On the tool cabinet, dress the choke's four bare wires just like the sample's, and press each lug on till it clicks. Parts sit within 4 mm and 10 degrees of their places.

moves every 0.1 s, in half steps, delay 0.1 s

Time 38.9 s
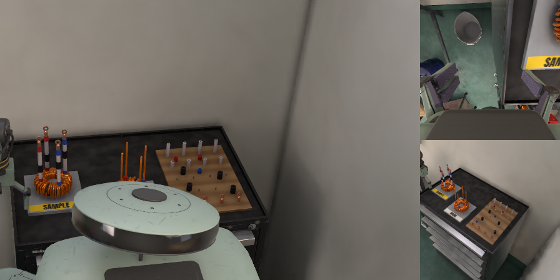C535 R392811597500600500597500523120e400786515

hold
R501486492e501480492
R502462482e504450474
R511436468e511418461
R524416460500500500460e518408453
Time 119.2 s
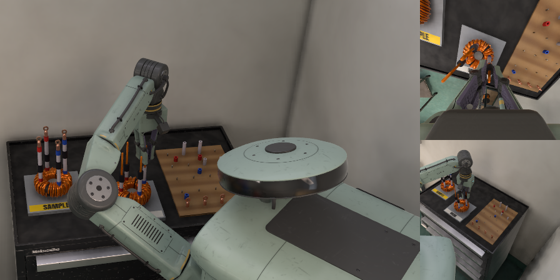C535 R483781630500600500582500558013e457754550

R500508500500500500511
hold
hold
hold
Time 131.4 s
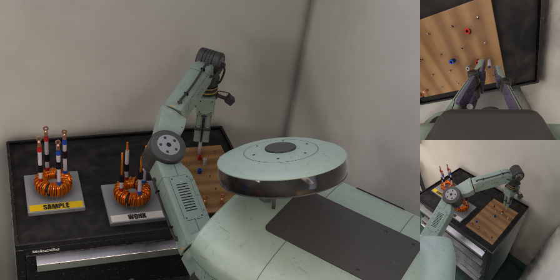C535 R521798686500600500498500600019e494761603

R500532500e487506496
R500542500e483512494
R500542500
R501534498
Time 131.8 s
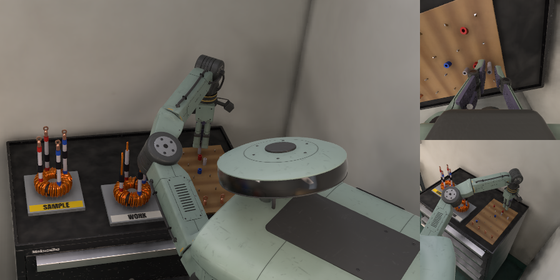C535 R521805686500600500498500600019e492762603

R503522499
R502510501
hold
hold
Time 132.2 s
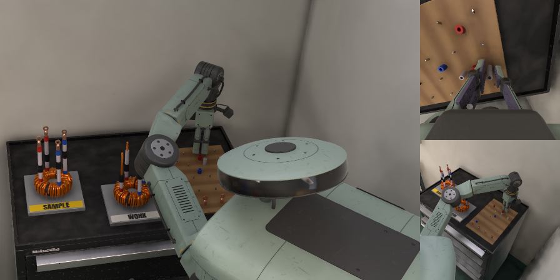C535 R522809686500600500499500600019e490764603

R500498500500500500481
hold
R500500500
hold
hold
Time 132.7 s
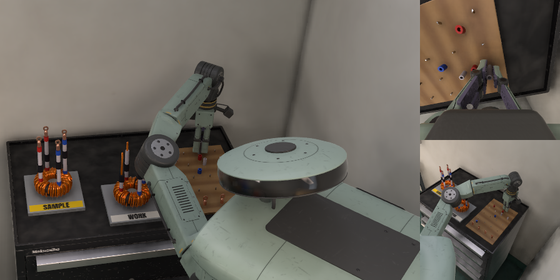C535 R522809686500600500499500600008e491764603

hold
hold
hold
hold
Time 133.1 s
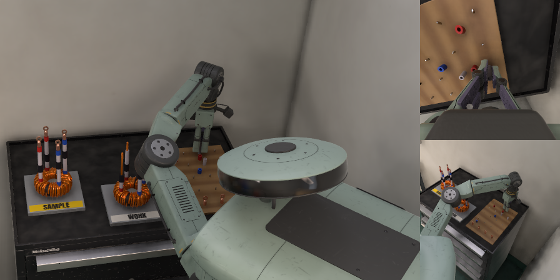C535 R522809686500600500499500600007e490764603

hold
R498476499
R495452496
R488440485500504500500
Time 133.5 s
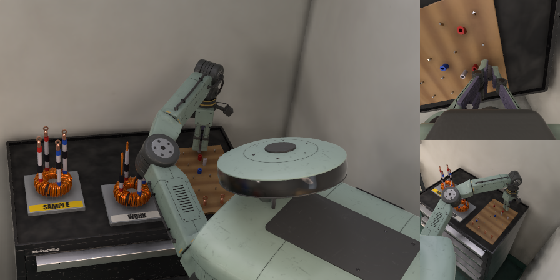C535 R521806686500600500498500600006e491764603

R476442471500508500500
R463450458500518500500e468468462
R456456449500526500500
R449454439500530500500
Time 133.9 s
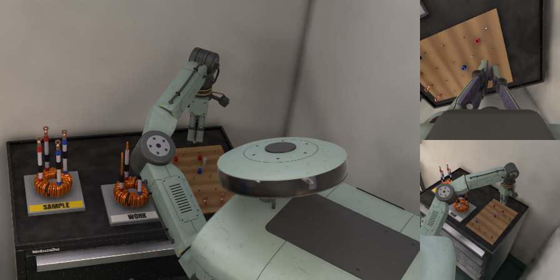C535 R515794679499600500508500600006e488758598

R443452430498532499500
R439452429498532499500e451478437
R437450429498532499500e456478435
R441450430498532499500e461482439
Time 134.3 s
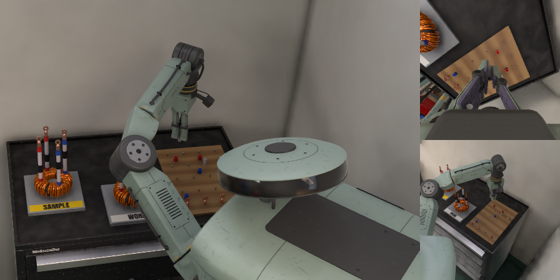C535 R504784664500600501531499595006e477753585

R441450430498532499500e463486439
R441450430497532501500e468488443
R439450429497532501500e471490442
R442456434498532499500e475494448
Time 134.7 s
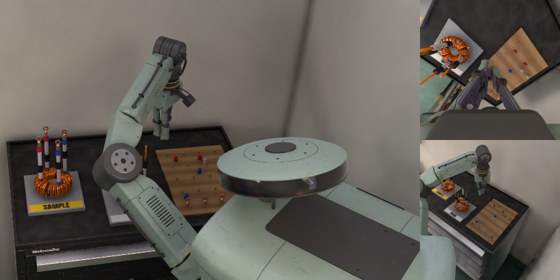C535 R491773649500600501553499585006e469749571

R443464437498532499500e477496448
R442474432498530499500e479492438
R440484427497526501500e479490425
R441492430497524501500e480494426
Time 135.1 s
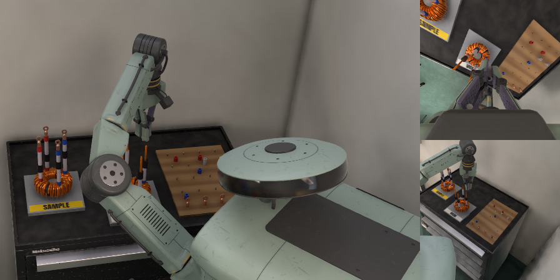C535 R481767636500600501569499573006e464748558

R444496435498524499500e483498431
R461500453498518499500e489500450
R477502469500512500500e494500468
R487500483e497500482
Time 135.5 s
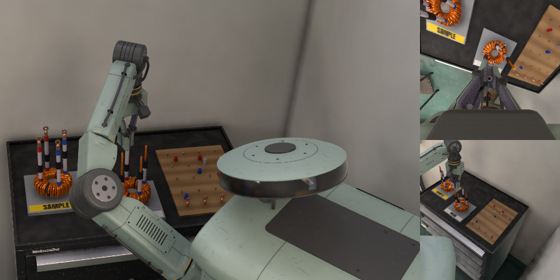C535 R469766622500600500580500560006e460747543

R492498491500504500500e499498491
hold
R498500499
hold
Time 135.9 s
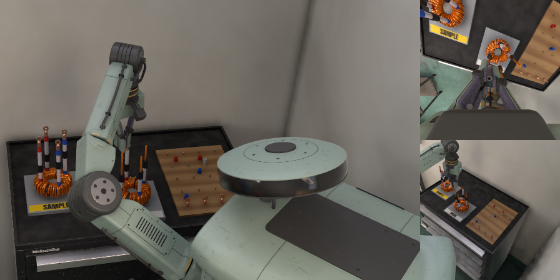C535 R468765620500600501582500557006e460747540

hold
R500506500
R500512500
R500516500
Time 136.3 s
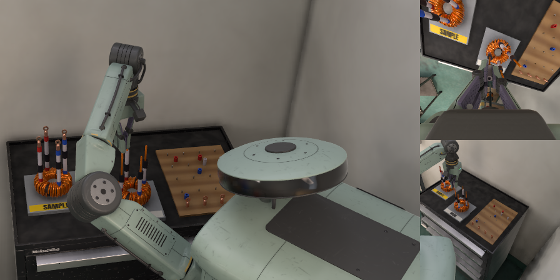C535 R468766620500600501582500557006e460747540

R500516500
R500510500
R500504500
hold
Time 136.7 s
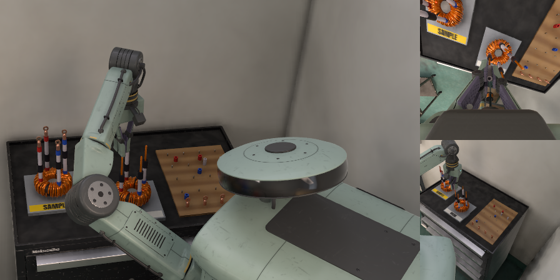C535 R468769620500600501582500557006e459749540

hold
R500522500
R500544500
R498558499e485522487
R499560497
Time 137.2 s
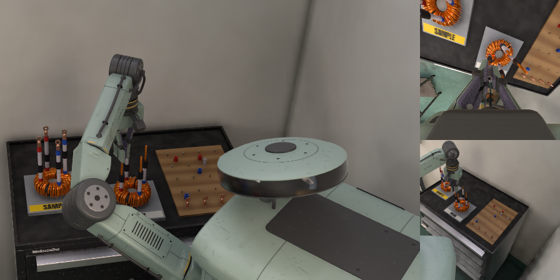C535 R468775620500600500582500557006e457751539

R501548498
R501534498498500499515
R500516500
R500504500500500500500
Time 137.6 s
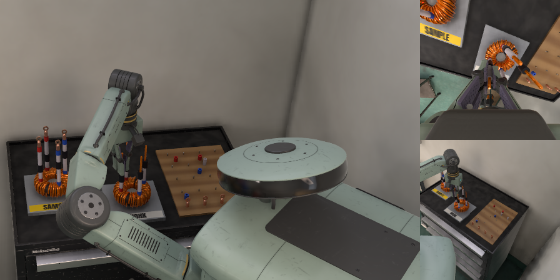C535 R468785620500600500582500557009e454755537

R500500500
hold
hold
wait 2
R502474501
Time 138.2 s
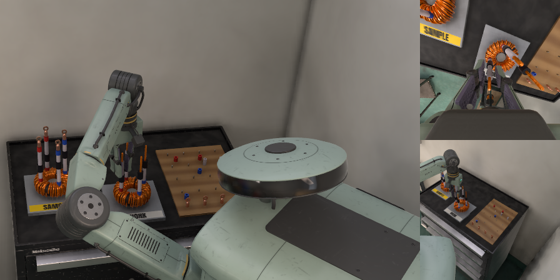C535 R468785620500600500582500557022e454756536

R501446503
R499420502e525460515
R496410507e530456523
R480432540e529468552
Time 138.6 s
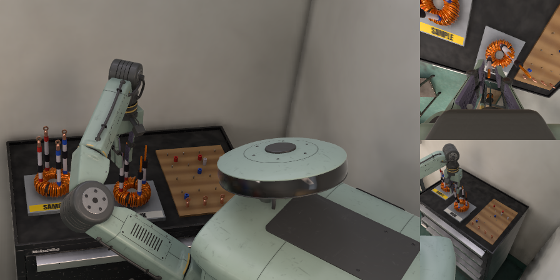C535 R468775620500600500582500557022e457751539

R468472576e527484577
R487506597e526498587
R521524594e525506582
R558532574e520508561
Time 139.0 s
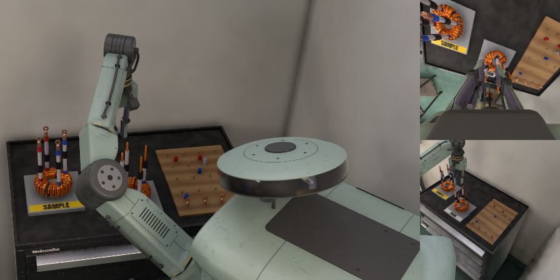C535 R464766633501600499582500557022e463747554

R580538556e515506545
R595540549502498501500e515506539
R599540546e513520549
R599540546e512530559
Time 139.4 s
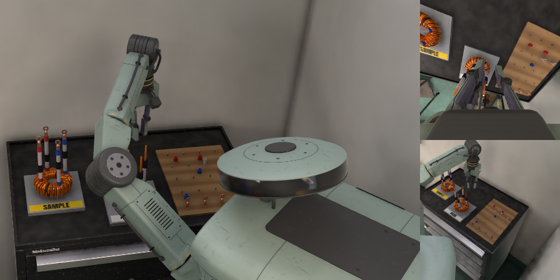C535 R479773647500600500582500558022e467748565

R596542547
R593540544
R595540542
R589538542e538510551
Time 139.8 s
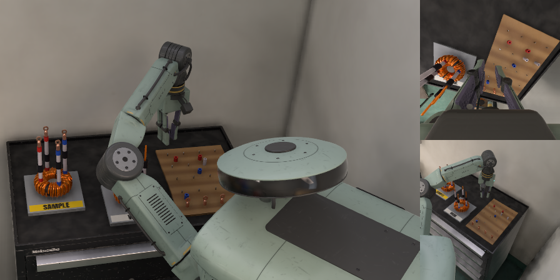C535 R500782657500600500581500558022e471753578

R589540542e542508552
R589538542e546510553
R590536540
R586532539
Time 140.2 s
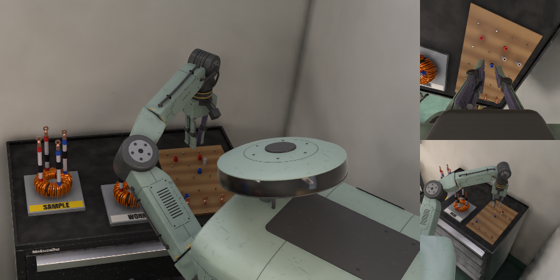C535 R519791667500600499581500558022e480756590

R578528537
R559522526
R535516516
R518510508
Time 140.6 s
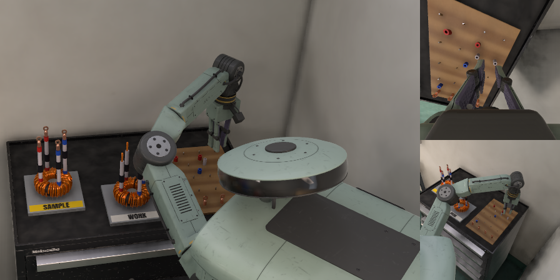C535 R534796674500600499581500558022e490759600

R511506504
hold
hold
R500500500
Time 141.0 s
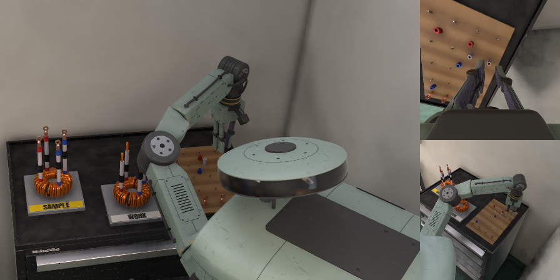C535 R538798675500600500581500558022e491760601

hold
R500504500
R501516498e495500496
R499530497e491504497
R497540497
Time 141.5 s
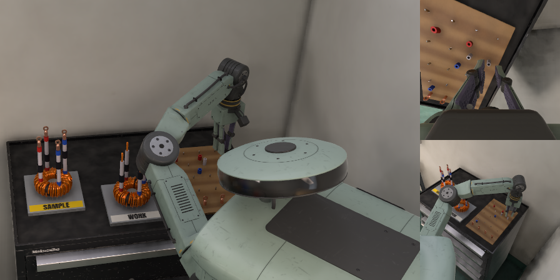C535 R538800675500600500581500558022e491760601

R499542497
R501534498
R500522500
R500512500
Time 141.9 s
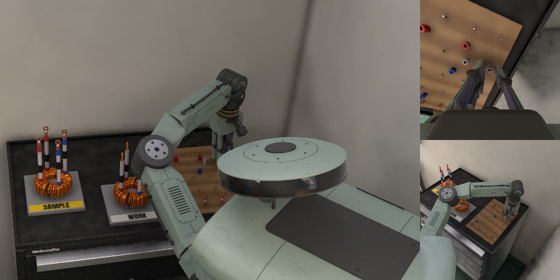C535 R538808675500600500581500558022e488763601

hold
hold
R498498499500498500478
hold
hold
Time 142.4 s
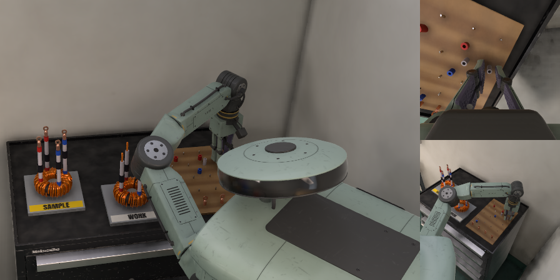C535 R538809675500600500581500558022e488764601

hold
hold
hold
hold
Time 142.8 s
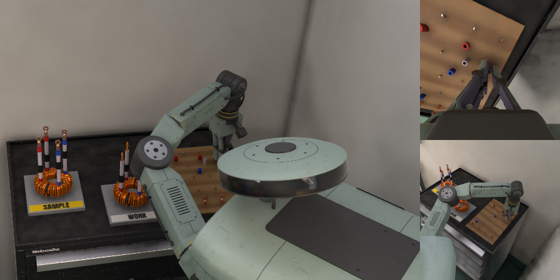C535 R538809675500600500581500559007e488764601

hold
hold
hold
R498472499
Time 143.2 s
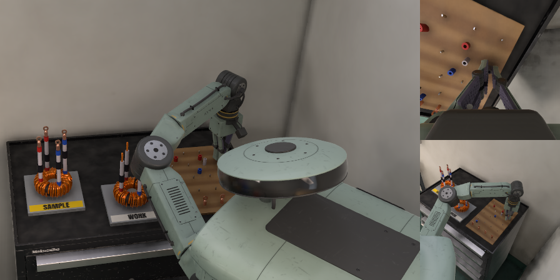C535 R538809675500600500581500559007e488764601

R492444493e508472490
R473430472e489462471
R453430453e466462455
R436438439e450468441
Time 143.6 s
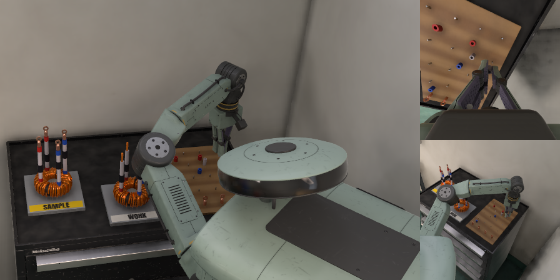C535 R536802674500600500581500559006e487759598

R429444430e444474435
R427448427e445476431
R427448429e451478431
R425448429497502501500e454482428
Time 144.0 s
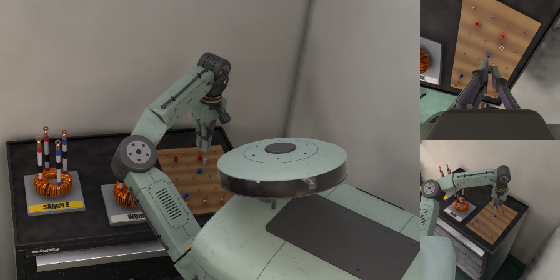C535 R521787658500600501581499559006e476753584

R425450429e459486427
R423450426e461488426
R424452424e466492425
R424452424e470494427
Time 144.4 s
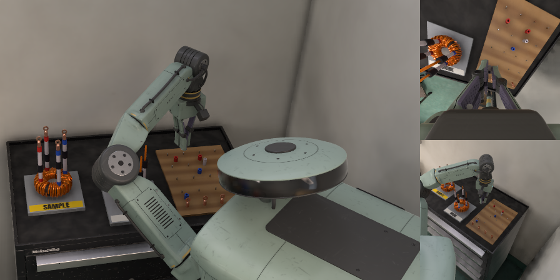C535 R505776642500600501581500558006e467750568

R425454427e475494430
R425464429e479492425
R427478434e484490421
R445492450e489494437
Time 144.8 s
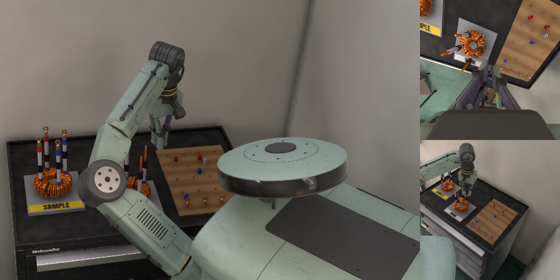C535 R492767628500600501581500558006e461748551

R466498468e494498460
R480502483e497500478
R489500490e498500487
hold
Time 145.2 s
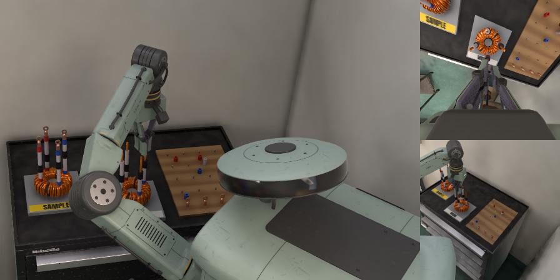C535 R481766618500600500581500558006e460747542

R498500499
hold
hold
R500506500
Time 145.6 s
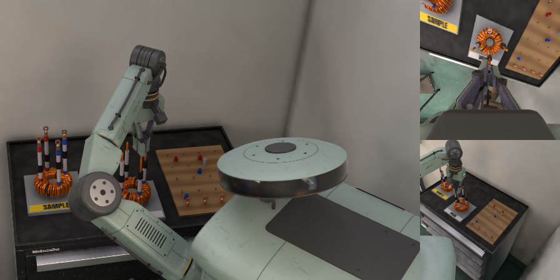C535 R481766618500600500581500558006e460747541

R500512500
R498516499
R498516499
R500510500
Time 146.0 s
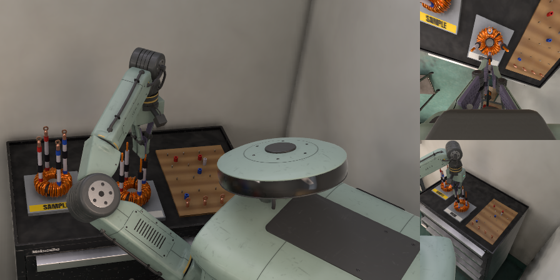C535 R480768618500600500581500558006e459748540

R500504500
hold
hold
R500514500
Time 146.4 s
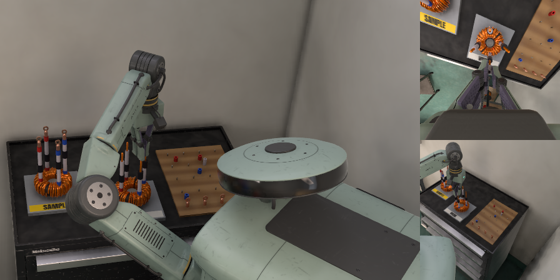C535 R480769617500600500581500558006e458749540

R502530501
R499540502
R497540501
R498532499e491512491
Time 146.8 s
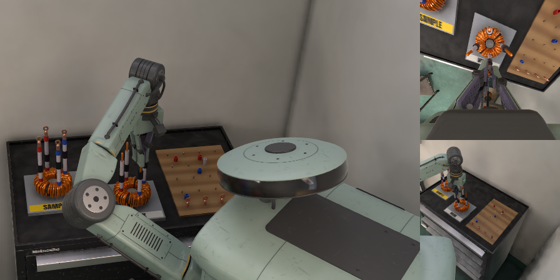C535 R480776618500600500581500558006e457752540

R498520499500500500515e496506492
R500510500e497502495
R500504500
hold
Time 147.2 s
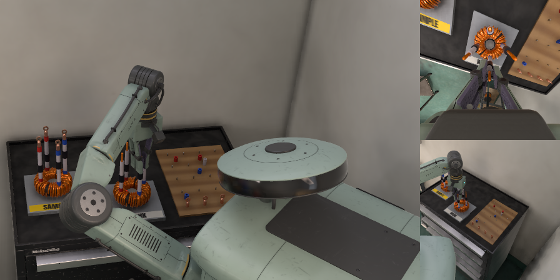C535 R480779618500600500581500558015e455754538

hold
hold
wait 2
R502476501
R504450499
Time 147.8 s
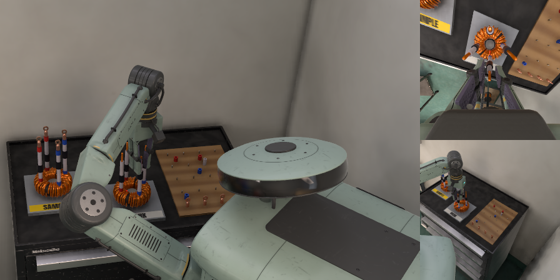C535 R480779618500600500581500558022e455753538

R511426493
R520426492500498500500e530460506
R544464508500496500500e527466513
R566514528500494500500e515486532
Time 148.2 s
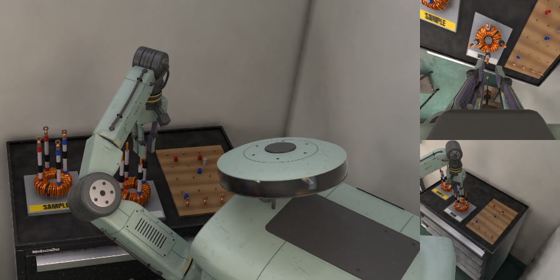C535 R484765617500600500581500559022e460747540

R568542554500494500500e503514562
R559548570500494500500e502528583
R552548577500494500500
R552546577501494498500
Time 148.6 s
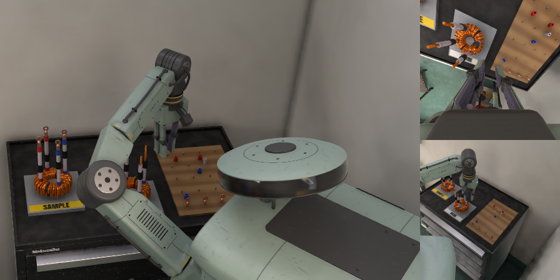C535 R497773629500600500578501562022e462748552

R552546577503492499500e520522578
R552546577502492501500e522534585
R554548579502494501500e529530583
R554546577502494501500e537518571
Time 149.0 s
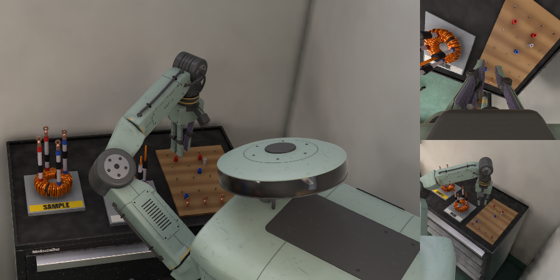C535 R508783646500600499575501566022e466753570

R554546577503494499500e541516566
R551546576503494499500e544518565
R546544570502494501500e542520558
R543540561502494501500e540520551
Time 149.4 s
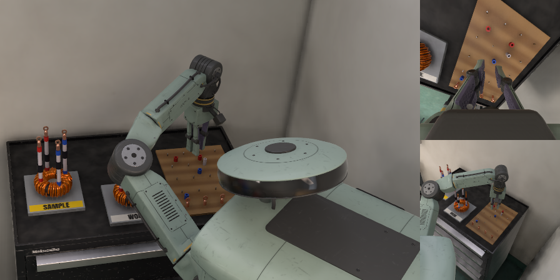C535 R518791660500600499572501569022e475757586

R532530544e530514535
R522520530503498499500
R509510518
R505506510
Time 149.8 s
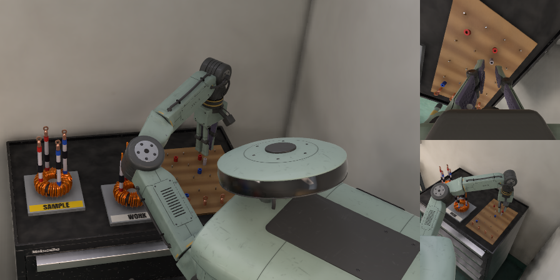C535 R525798671500600500570500571022e482760595

hold
hold
hold
R500514500
R500530500
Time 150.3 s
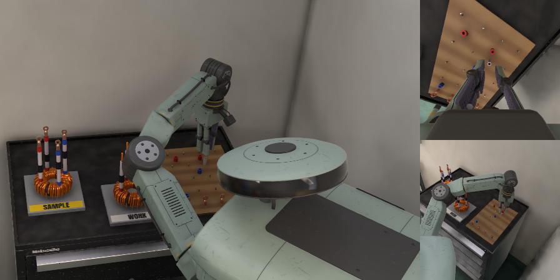C535 R526799672500600500570500571022e483761595

R500540500
R500540500
R500534500
R500522500
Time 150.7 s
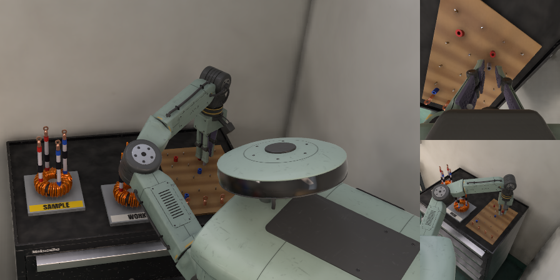C535 R526806672500600500570500571022e480764596

R500512500e499498497
hold
hold
R501500498500498500478
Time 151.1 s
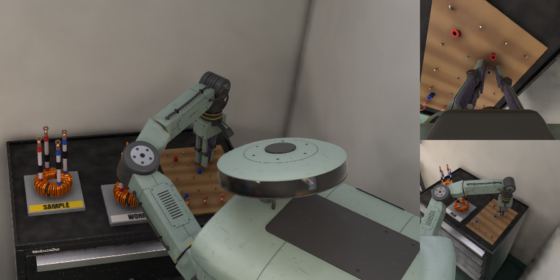C535 R526810672500600500570500571022e480765595

hold
R500500500500500500500
hold
hold
